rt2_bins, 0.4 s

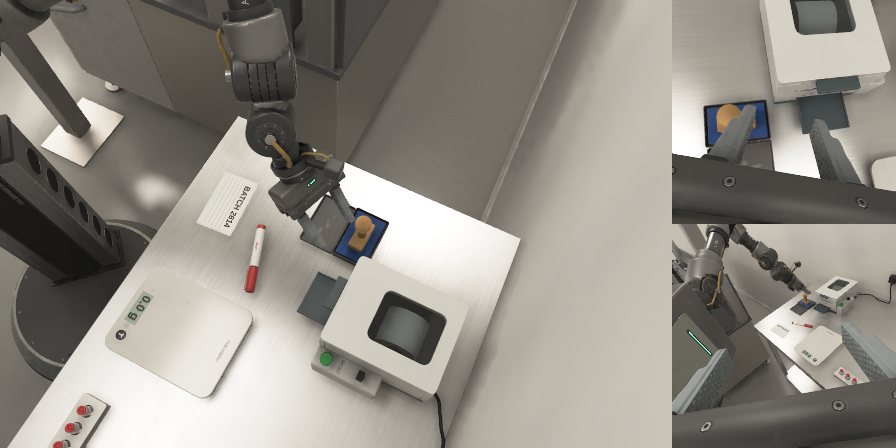R 407 -68 544, -19 92 -35, 98 19 -4, 110. L 364 671 152, 54 28 -79, 43 -90 -2, 56. Camera 695 551 947, -39 15 -91, 32 95 2

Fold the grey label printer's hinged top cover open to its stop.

0 128 128 128 128 128 128 0 157 91 108 137 105 173 126
